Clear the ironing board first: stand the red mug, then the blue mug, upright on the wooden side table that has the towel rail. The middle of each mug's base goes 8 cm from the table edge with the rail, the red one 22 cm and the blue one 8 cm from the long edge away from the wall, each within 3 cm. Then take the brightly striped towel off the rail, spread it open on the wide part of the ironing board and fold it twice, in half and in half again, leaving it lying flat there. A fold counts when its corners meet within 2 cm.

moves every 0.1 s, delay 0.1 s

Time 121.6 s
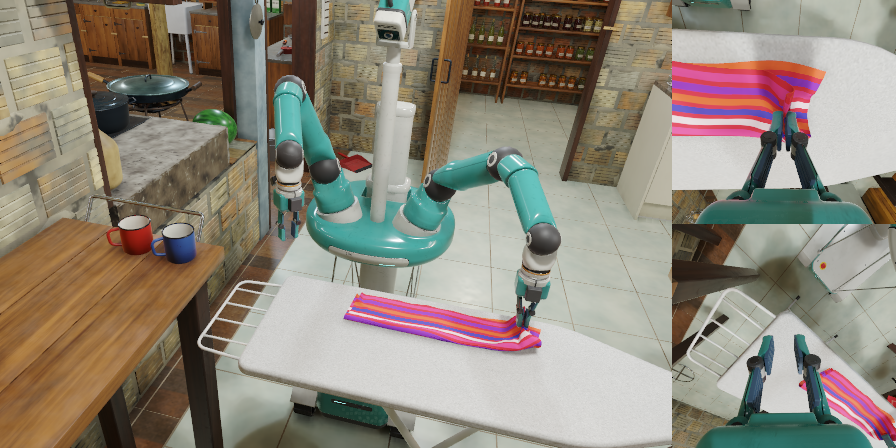C530 R475679546499600500586501551026e471599615 L624698487504600500597496476002e618625557

hold
hold
L506507499
L511515497500500501500
L513518496500500502500
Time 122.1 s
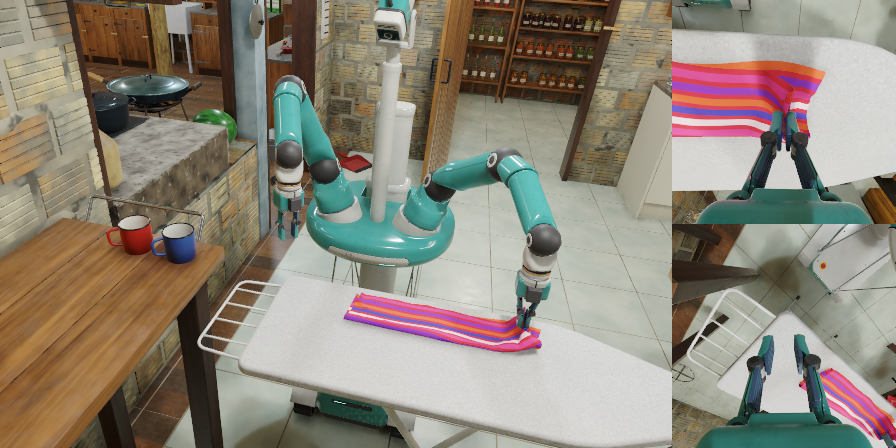C530 R475679547499600500586501551026e471599615 L625700486503600500597497476002e618626557

L513517497500500502500
L511514498
L509511499
L505505499
hold
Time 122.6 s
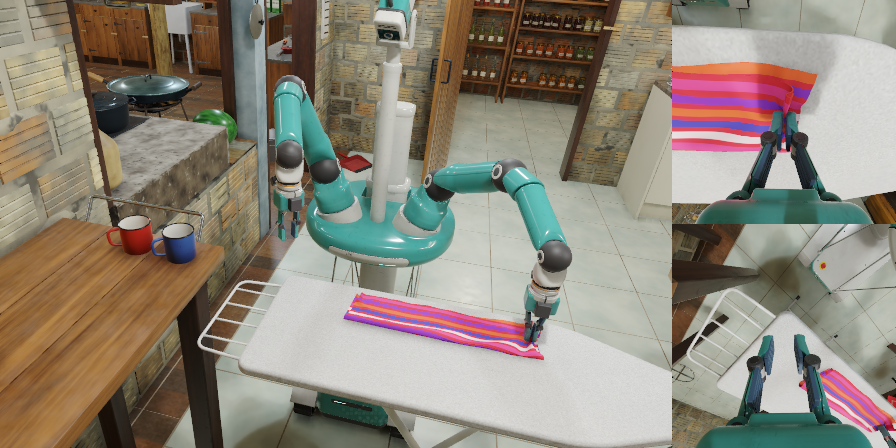C530 R475679547499600500586501551026e471599615 L631709485501600500597499476002e622632554

L500498501
hold
L500499501500500501500
L500499500500500501527
hold
